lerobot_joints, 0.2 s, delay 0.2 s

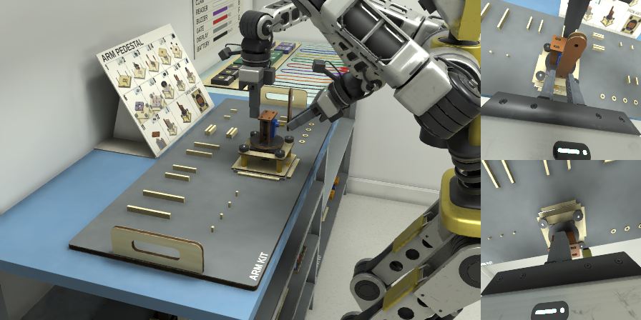R joints 111 6 -107 77 -67 81 64, 463 18 150, 0 0 -100, 4 -100 0, 0. L joints 128 -1 -118 134 -117 81 -38, 363 15 138, 77 3 -64, 3 -100 0, 22. Torso joints 361. Base. Camera 97 1110 588, 31 -84 -44, -94 -35 1
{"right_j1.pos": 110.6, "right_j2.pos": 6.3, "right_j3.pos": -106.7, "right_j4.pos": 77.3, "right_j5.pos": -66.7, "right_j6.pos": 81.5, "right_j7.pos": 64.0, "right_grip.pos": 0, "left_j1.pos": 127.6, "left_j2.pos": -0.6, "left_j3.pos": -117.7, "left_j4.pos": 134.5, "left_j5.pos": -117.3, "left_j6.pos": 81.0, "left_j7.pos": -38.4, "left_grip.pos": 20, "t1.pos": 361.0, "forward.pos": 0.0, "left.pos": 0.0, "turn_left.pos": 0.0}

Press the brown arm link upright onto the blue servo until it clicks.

{"right_j1.pos": 110.9, "right_j2.pos": 6.8, "right_j3.pos": -106.6, "right_j4.pos": 79.0, "right_j5.pos": -66.7, "right_j6.pos": 81.1, "right_j7.pos": 65.1, "right_grip.pos": 0, "left_j1.pos": 127.4, "left_j2.pos": 0.0, "left_j3.pos": -118.2, "left_j4.pos": 133.0, "left_j5.pos": -116.9, "left_j6.pos": 80.2, "left_j7.pos": -40.2, "left_grip.pos": 9, "t1.pos": 361.0, "forward.pos": -0.1, "left.pos": 0.0, "turn_left.pos": 0.0}
